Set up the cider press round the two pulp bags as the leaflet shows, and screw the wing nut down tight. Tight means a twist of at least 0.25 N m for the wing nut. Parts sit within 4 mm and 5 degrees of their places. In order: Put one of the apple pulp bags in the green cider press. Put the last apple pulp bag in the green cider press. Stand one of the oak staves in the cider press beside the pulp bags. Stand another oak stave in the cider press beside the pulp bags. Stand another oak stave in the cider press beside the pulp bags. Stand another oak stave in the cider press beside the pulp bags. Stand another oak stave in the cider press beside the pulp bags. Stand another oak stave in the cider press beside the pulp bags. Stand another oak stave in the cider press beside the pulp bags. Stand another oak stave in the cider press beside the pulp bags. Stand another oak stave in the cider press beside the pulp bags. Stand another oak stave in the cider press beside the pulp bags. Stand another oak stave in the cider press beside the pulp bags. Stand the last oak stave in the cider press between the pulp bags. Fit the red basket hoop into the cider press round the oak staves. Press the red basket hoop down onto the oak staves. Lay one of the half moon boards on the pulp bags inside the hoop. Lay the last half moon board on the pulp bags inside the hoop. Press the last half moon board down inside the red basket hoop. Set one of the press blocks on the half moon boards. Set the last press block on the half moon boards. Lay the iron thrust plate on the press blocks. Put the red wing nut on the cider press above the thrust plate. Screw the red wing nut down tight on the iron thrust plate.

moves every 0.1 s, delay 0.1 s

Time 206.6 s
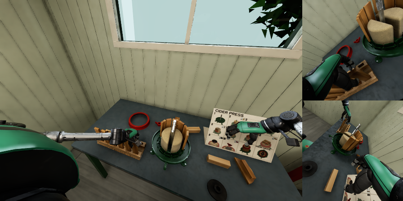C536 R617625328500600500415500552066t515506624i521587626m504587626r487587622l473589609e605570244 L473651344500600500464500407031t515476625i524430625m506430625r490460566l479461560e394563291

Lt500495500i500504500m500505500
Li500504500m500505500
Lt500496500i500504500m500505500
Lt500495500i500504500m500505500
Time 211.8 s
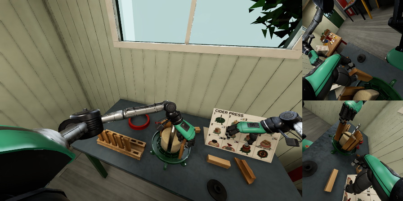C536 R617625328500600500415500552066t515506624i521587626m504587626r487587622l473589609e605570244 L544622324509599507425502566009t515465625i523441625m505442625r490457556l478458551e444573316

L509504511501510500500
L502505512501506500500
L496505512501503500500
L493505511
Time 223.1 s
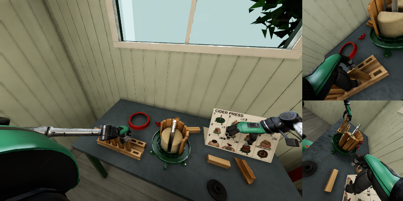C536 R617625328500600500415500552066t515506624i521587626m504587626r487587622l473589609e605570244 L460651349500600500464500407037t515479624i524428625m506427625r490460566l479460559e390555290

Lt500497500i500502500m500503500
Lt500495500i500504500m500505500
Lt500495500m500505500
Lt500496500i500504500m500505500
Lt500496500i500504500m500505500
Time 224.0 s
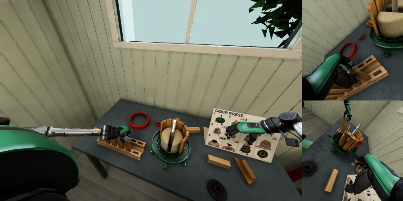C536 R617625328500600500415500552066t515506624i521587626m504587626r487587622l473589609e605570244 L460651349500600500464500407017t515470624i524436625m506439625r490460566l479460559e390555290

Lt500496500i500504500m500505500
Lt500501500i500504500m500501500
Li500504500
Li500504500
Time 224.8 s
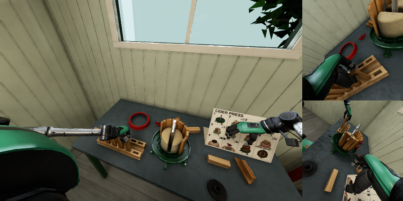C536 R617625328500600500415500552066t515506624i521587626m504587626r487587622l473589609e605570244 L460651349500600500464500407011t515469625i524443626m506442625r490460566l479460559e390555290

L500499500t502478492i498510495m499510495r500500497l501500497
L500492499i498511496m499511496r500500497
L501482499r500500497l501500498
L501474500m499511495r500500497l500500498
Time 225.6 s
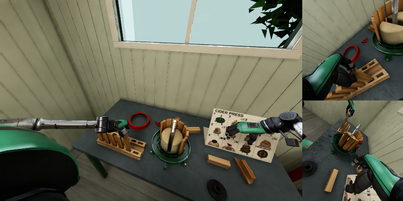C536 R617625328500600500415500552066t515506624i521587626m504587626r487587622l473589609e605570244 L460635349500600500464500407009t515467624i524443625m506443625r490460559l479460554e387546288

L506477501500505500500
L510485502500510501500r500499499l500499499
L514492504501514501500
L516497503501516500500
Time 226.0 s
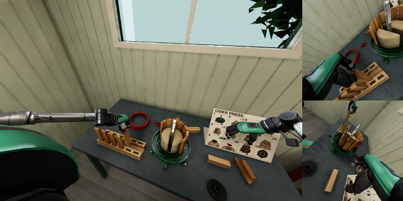C536 R617625328500600500415500552066t515506624i521587626m504587626r487587622l473589609e605570244 L463627350499600501454500411009t515467624i524443625m506443625r490459557l478459552e386542287

L517499503501516500500r500499499
L518498503502516500500
L517498503502517500500
L516498503501517500500
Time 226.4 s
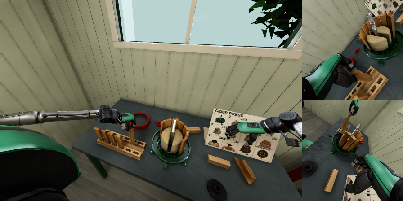C536 R617625328500600500415500552066t515506624i521587626m504587626r487587622l473589609e605570244 L471626351500600503433502425009t515467624i524443625m506443625r490458556l478458551e388546289

L517498503501517500500
L517499503502516500500e507508509
L516499503502516500500
L516498503501517500500
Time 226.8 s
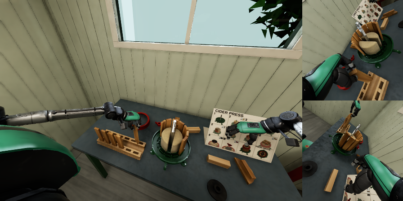C536 R617625328500600500415500552066t515506624i521587626m504587626r487587622l473589609e605570244 L478626353500600505417503444009t515467624i524443625m506443625r490458556l478458551e391550293

L516498503501517501500
L516498504502516501500
L516498504502516500500
L516498504501517500500
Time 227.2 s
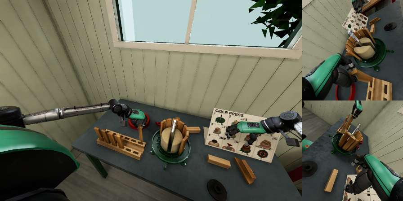C536 R618625328500600500415500552066t515506624i521587626m504587626r487587622l473589609e605570244 L485625355501600507406503467009t515467624i524443625m506443625r490458556l478458551e395555297

L517498504501517500500
L517498504501516500500
L517498503502516501500
L517497503502517501500
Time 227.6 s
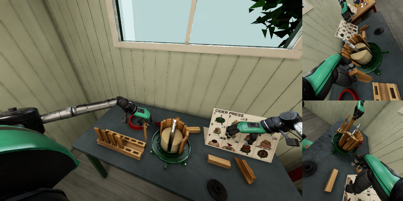C536 R617625328500600500415500552066t515506624i521587626m504587626r487587622l473589609e605570244 L493624356502600508400503491009t515467624i524443625m506443625r490458556l478458551e402560302

L516497503501517500500
L517497504501516500500
L517498504502516500500
L517499503502516500500
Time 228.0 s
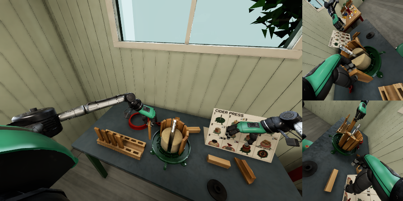C536 R617625328500600500415500552066t515506624i521587626m504587626r487587622l473589609e605570244 L500623358504599509401503517009t515467624i524443625m506443625r490458556l478458551e410565307

L517500502501514501500
L516501501501510501500
L515502499501506500500
L515503498
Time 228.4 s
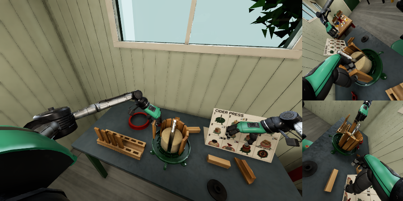C536 R617625328500600500415500552066t515506624i521587626m504587626r487587622l473589609e605570244 L507624359505599510406501535009t515467624i524443625m506443625r490458556l478458551e419568311

L514505497
L510505497
L506503498
hold
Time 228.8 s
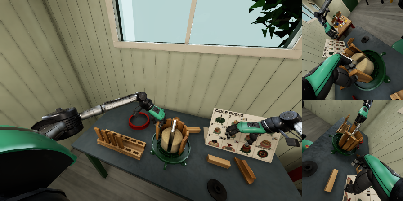C536 R617625328500600500415500552066t515506624i521587626m504587626r487587622l473589609e605570244 L513626358506599510407502536009t515467624i524443625m506443625r490458556l478458551e424569312

L501500499
Li497511495m500510495r499499499l500500499
hold
hold
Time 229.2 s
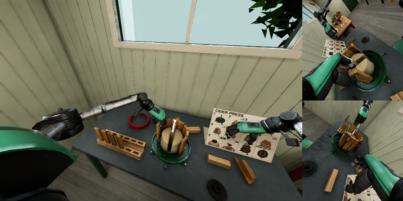C536 R617625328500600500415500552066t515506624i521587626m504587626r487587622l473589609e605570244 L513626357506599511407502536009t515467624i523443625m506444625r490457556l478458551e424570312

L500501500
L501504499501500500500
L502505499502500499500
L502505499503500499500
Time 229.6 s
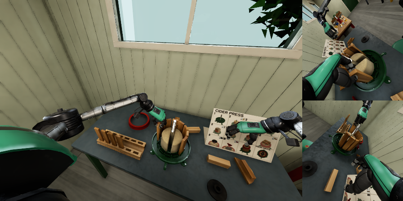C536 R617625328500600500415500552066t515506624i521587626m504587626r487587622l473589609e605570244 L514627357506599511407501536009t515467624i523443625m506444625r490457555l478458551e424570312

L501505500502500499500
L501505499e500499500
L501505500
L500505501
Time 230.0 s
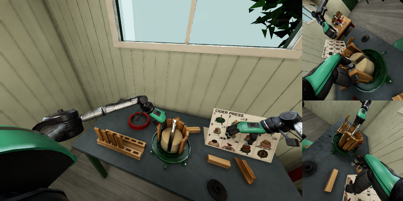C536 R617625328500600500415500552066t515506624i521587626m504587626r487587622l473589609e605570244 L514630357507599513407502536009t515467624i523443625m506444625r489457555l478458551e424571312

L499506500
L499505500
L500503499t501479492i499511496
L499502497
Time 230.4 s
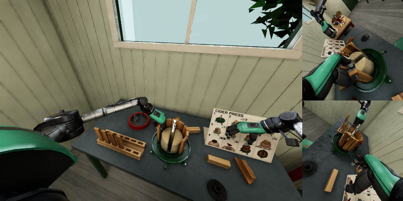C536 R617625328500600500415500552066t515506624i521587626m504587626r487587622l473589609e605570244 L514632357507599513407502536009t515467624i523443625m506444625r489457555l478458551e425571312

L499501496
L499500496
L499500497
L499501499
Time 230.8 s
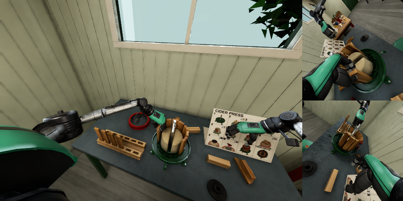C536 R617625328500600500415500552066t515506624i521587626m504587626r487587622l473589609e605570244 L514633356507599513407502536009t515467624i524444625m506443625r489457555l478458551e424572311

L500502501
L501502502499500500500
L501502503498500501500
L502501505497500502500
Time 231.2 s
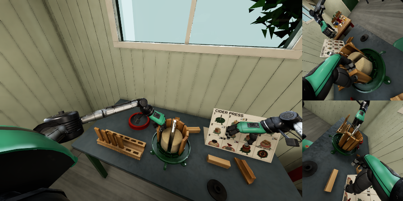C536 R617625328500600500415500552066t515506624i521587626m504587626r487587622l473589609e605570244 L514634356507599512407502536009t515467624i524444625m506443625r489457555l478458551e424572311

L502501505497500501500
L502501505497500501500
L502500506497500501500
L502500506497500502500
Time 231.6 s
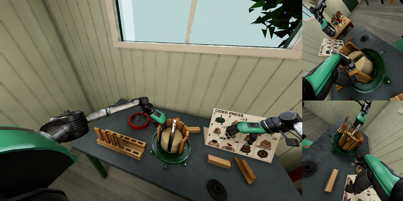C536 R617625328500600500415500552066t515506624i521587626m504587626r487587622l473589609e605570244 L515635358505600508407502536009t515467624i524444625m506443625r489457555l478458551e429572312

L502500506496500502500
L502501506496500501500
L503501505497500501500
L502501504498500501500
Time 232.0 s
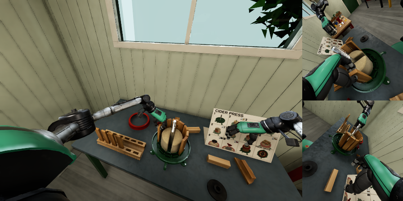C536 R617625328500600500415500552066t515506624i521587626m504587626r487587622l473589609e605570244 L516635361503600502407502536009t515467624i524444625m506443625r489457555l478458551e434572314

L501502501
L500502500
hold
hold
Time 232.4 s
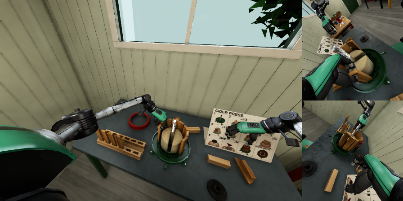C536 R617625328500600500415500552066t515506624i521587626m504587626r487587622l473589609e605570244 L516636362503600501407502536009t514467624i524444625m506443625r489457555l478458551e437572315

hold
L499502500t501486496i498507498m500507497
Lt500497499i500502499m500502499
Lt500501500i500499500m500499500
Lt500501500i500498500m500499500
Lt500501500i500498500m500498500
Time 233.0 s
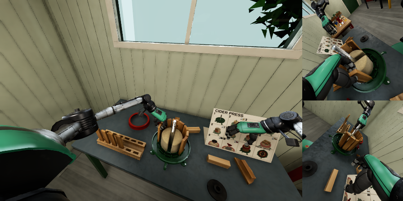C536 R617625328500600500415500552066t515506624i521587626m504587626r487587622l473589609e605570244 L516636362502600501407502536012t514469624i524442625m507442625r489457555l478458551e437572315

Lt500502500i500498500m500498500
Lt500506500i500493500m500491500r500501502l500501501
Lt501511500i500487500m500487500r500502506l501502505
Lt501507500r500501504l501501504
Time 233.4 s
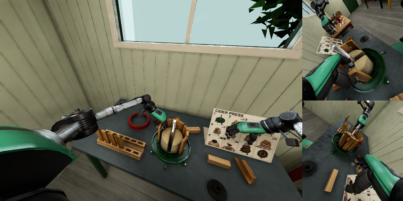C536 R617625328500600500415500552066t515506624i521587626m504587626r487587622l473589609e605570244 L516636362502600501407502536022t514473624i524437625m507436625r490458557l478459551e437573315

Lr501502504l501502504
Lr500501505l500501504
hold
L500497500l500499503
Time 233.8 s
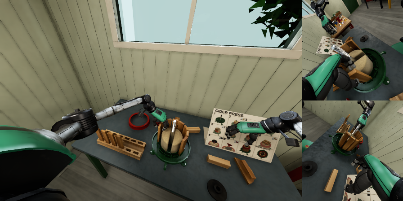C536 R617625328500600500415500552066t515506624i521587626m504587626r487587622l473589609e605570244 L516636362502600501407502536036t515479624i524428625m507428625r490460563l478461557e437573315

L500491500r500500502l501500502
L499485500
L498479499
L499478499500499500500
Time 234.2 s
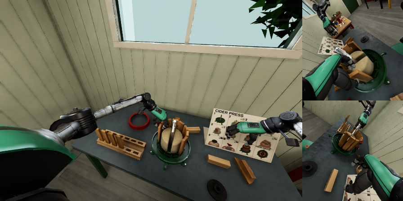C536 R617625328500600500415500552066t515506624i521587626m504587626r487587622l473589609e605570244 L516632362502600501407502536036t515479624i524428625m507428625r490460566l479461560e435571315

L500486500
hold
hold
hold
hold
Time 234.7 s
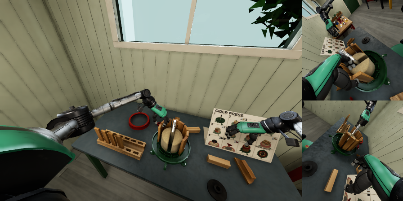C536 R617625328500600500415500552066t515506624i521587626m504587626r487587622l473589609e605570244 L516627362502600501406502535036t515479624i524428625m507428625r490460566l479461560e434570316

L493495499500496500500
L485490498500491500500
L479493498499487500500e470493493
L475499497499485500500
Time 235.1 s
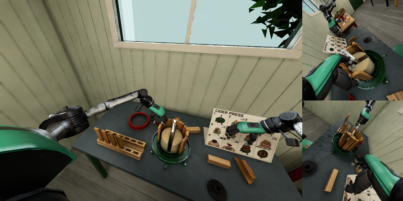C536 R617625328500600500415500552066t515506624i521587626m504587626r487587622l473589609e605570244 L511624361502600501404502526036t515479624i524428625m507428625r490460566l479461560e429569314

L474501496500484500500
L473501496500483500500
L473502497499483500500
L473502497499483500500
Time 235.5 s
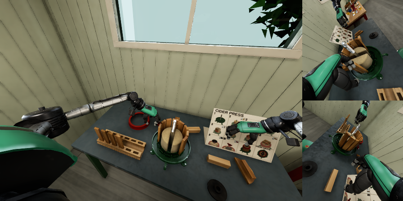C536 R618624328500600500415500552066t515506624i521587626m504587626r487587622l473589609e605570244 L498625360502600501400502498036t515479624i524428625m507428625r490460566l479461560e411565308

L473502497500483500500
L473502497500484500500
L474502497499484500500
L474501497499483500500
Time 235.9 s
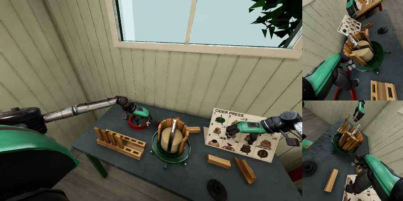C536 R617624328500600500415500552066t515506624i521587626m504587626r487587622l473589609e605570244 L488625359502600501403502476036t515479624i524428625m507428625r490460566l479461560e403561303

L473501497500483501500
L471501496500484501500
L471501496499484500500
L472501497499483500500
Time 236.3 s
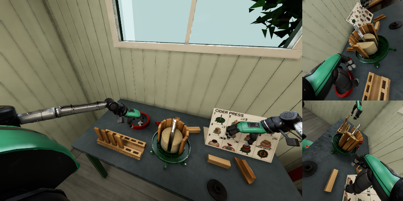C536 R617624328500600500415500552066t515506624i521587626m504587626r487587622l473589609e605570244 L476626358501600501412501452036t515479624i524428625m507428625r490460566l479461560e394553296

L473501497500483500500
L474502498500483500500
L475504498499483501500
L475506497499484501500
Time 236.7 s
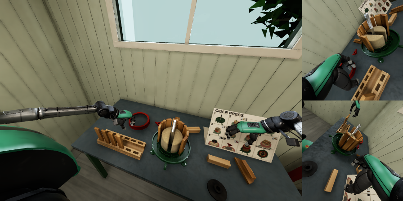C536 R617624328500600500415500552066t515506624i521587626m504587626r487587622l473589609e605570244 L464627357501600500427501431036t515479624i524428625m507428625r490460566l479461560e388545290

L475509497500484500500
L476511498500483500500
L477513498500483500500
L478514497500484500500
